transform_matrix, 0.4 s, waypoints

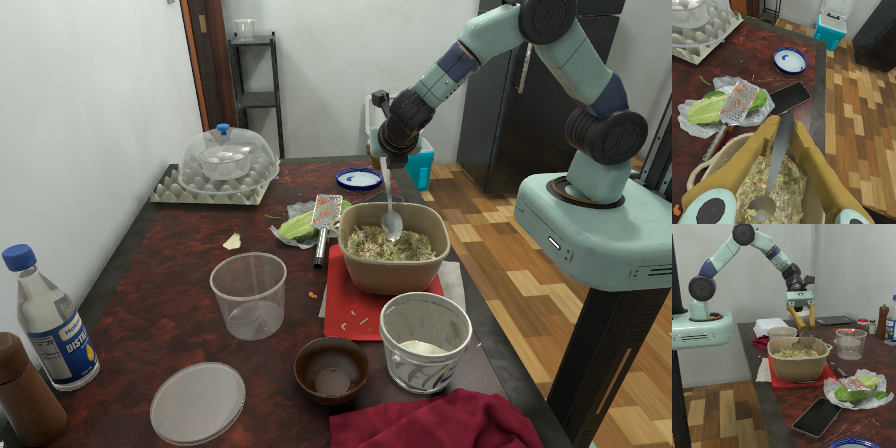R 364 -185 959, 0 -75 -66, -100 0 0, 11. Camera 534 583 1281, -8 -85 -51, -100 10 -1
matrix: -0.005 -1.000 0.002 0.364 -0.663 0.001 -0.749 -0.185 0.749 -0.005 -0.663 0.959; gripper: 0.011

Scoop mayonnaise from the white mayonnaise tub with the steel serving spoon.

matrix: -0.005 -1.000 0.003 0.364 -0.663 0.001 -0.748 -0.185 0.748 -0.005 -0.663 0.959; gripper: 0.000
